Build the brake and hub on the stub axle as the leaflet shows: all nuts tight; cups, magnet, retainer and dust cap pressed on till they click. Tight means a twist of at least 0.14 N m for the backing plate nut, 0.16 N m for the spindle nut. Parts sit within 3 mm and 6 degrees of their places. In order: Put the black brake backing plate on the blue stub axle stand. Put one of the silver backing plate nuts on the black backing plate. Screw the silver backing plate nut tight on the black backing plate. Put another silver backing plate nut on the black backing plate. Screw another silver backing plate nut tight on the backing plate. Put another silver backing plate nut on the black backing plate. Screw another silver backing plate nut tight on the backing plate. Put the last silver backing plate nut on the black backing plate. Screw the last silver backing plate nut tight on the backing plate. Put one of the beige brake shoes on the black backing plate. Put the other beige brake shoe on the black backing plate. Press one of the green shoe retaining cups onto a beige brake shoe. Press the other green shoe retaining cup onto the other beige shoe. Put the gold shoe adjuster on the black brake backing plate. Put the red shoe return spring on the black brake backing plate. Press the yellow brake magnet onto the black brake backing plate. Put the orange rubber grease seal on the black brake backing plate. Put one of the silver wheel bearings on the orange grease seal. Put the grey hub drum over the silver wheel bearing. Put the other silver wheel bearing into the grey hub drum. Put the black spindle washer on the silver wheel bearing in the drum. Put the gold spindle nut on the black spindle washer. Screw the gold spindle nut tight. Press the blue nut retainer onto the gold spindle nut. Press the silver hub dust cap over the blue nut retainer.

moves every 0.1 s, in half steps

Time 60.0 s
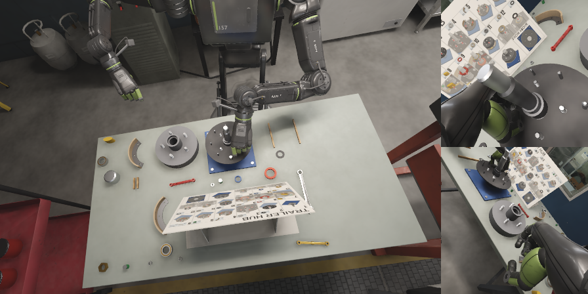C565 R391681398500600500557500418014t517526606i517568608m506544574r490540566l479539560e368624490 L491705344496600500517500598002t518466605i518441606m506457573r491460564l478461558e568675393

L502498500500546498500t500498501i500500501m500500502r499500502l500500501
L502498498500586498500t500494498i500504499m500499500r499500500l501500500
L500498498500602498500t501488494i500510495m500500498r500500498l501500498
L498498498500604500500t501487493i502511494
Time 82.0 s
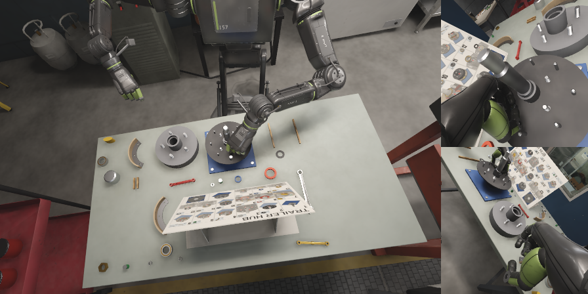C565 R391681398500600500557500418014t517526606i517568608m506544574r490540566l479539560e368624490 L491705344499600502579500561001t518465606i519441607m506457568r491460560l479460554e578668391

L496500498500596500500t501491496i501506497m500500497r500500498l500500498
L496498498500566502500t500496498i500503499m501500500r500500499l500500499
Lt500501500i500499500m500500502r500500501l500500501
L498500500500478502500t500502500i500497500e503512508
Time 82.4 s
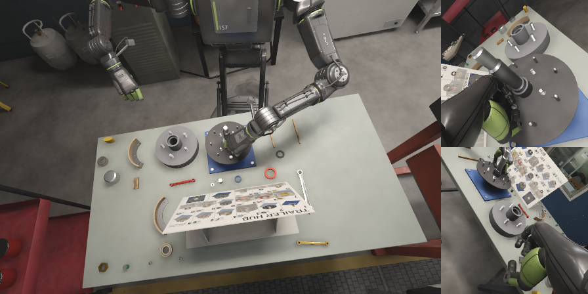C565 R391681398500600500557500418014t517526606i517568608m506544574r490540566l479539560e368624490 L491705344499600503595500530003t518467606i518441606m507457568r491460559l479460554e578663388

L502500502500434500500i500496500e504534522
L504500504498408500500
L502498502498400502500
L502498502498398502500
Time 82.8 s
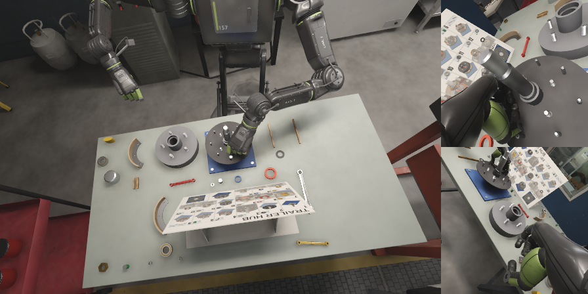C565 R391681398500600500557500418014t517526606i517568608m506544574r490540566l479539560e368624490 L491705344498600502557500582006t517468606i518438606m506457568r491460560l479460554e577670392

L502498504498398502500i499499501m500500503r500500503l500501503
L502498504498424500500t500497499i499501500m500500506r499500506l500501505
L502498502498462500500t501490496i501507498m500500503r499500503l500500503
L502498500500514498500t502483491i503514492m500499498r499499498l500499498
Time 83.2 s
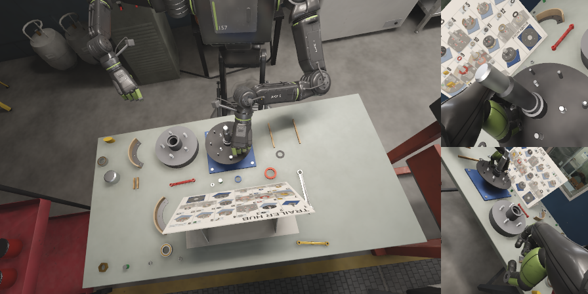C565 R391681398500600500557500418014t517526606i517568608m506544574r490540566l479539560e368624490 L491705345497600500518500598002t517465606i519441606m506457573r490460564l479460558e568676393

L502498500500566498500t502480489i503516491m500500497r500500497l501500497
L500498498500596498500t502484491i502512493m500500497r500500497l501499498
L498498498500604500500t501486493i501510495m500500497r500500497l501499498
L496498498500604500500t501487493m500500497l500500498
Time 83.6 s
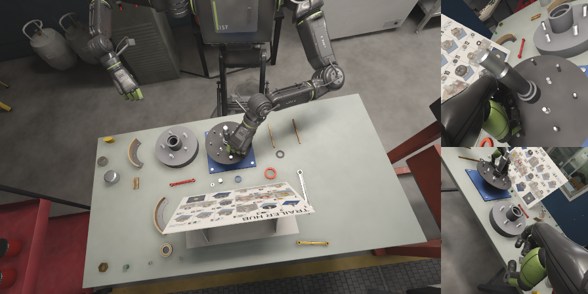C565 R391681398500600500557500418014t517526606i517568608m506544574r490540566l479539560e368624490 L491705345499600502576499565001t518465606i518441606m506456568r490459560l479459555e577670392

L496498498500598500500t501488493i502509495m500500497r500499497l500500498e508452473
L496498498500578502500t500493497i501505498m500500499r500500499
Lt500499500i500501500m500500502r500500501l500500501
L498498500500492502500t499502500i499497500m500500502
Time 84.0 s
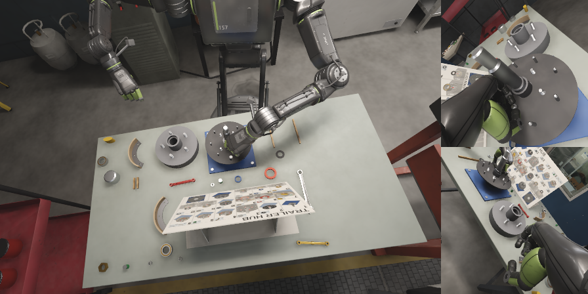C565 R391681398500600500557500418014t517526606i517568608m506544574r490540566l479539560e368624490 L491705344500600503596499529002t519466607i519442606m506457568r490460559l478460554e578663388

L500498500500446502500e504530518
L502500502498416502500t500501500
L504498504498402502500
L504498504498398502500t501500500
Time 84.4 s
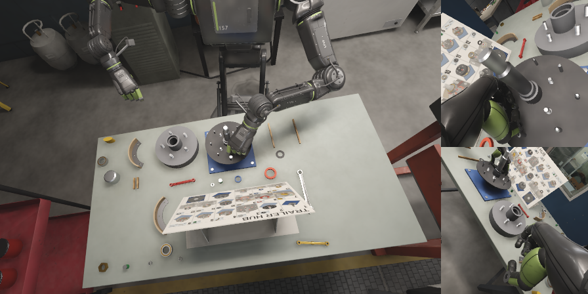C565 R391681398500600500557500418014t517526606i517568608m506544574r490540566l479539560e368625490 L491705344498600502562500579005t517467607i518438606m506456568r490459560l478460555e578669392

L502498504498398500500
L503498506498414500500t500499499i500499501m500500506r500500506l501501505
L502496504498450500500t500492497i501504499m500500505r500500505l501501504
L502498502500498500500t501486493i502511495m500500501r500500501l501500501
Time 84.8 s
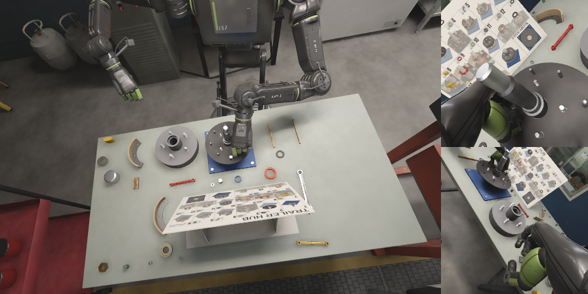C565 R391681398500600500557500418014t517526606i517568608m506544574r490540566l479539560e368625490 L491705345497600501518500598002t518465605i519440606m506457573r490460565l479461559e568675393

L500500498500552498500t502481489i503517490m500500497r500500497l501500497
L500498496500588498500t502483491i502513493
L500498498500602500500t502486493i502510495m500500497r500500497l500500498
L498500498500604500500t501487493m500500497r500500497l500500498
